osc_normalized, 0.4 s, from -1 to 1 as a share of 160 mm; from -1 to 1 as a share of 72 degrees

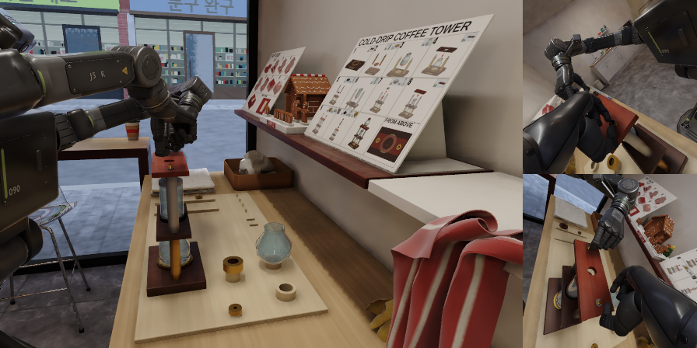R 440 -14 1106, 2 7 -100, 35 94 7, 11, tips 18 28 107, 17 66 108, 6 43 74, -10 41 66, -21 39 60. L 396 138 1081, -6 -32 -95, 16 93 -32, 2, tips 17 -34 107, 18 -58 108, 6 -44 68, -10 -42 60, -21 -41 54. Base. Camera 642 -770 1281, 0 96 -27, 100 1 2

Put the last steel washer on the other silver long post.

[0.000, 0.000, 0.000, 0.000, 0.000, 0.000, 0.76, 0.000, 0.000, 0.000, 0.000, 0.000, 0.000, 0.000, 0.000, 0.000, 0.000, 0.000, 0.000, 0.000, 0.000, 0.000, -0.001, -0.030, -0.012, 0.000, 0.000, 0.000, 1.00, 0.003, -0.010, -0.003, 0.006, 0.007, -0.005, 0.000, 0.001, -0.008, 0.001, 0.001, -0.007, 0.000, 0.000, 0.000, 0.000, 0.000, 0.000]
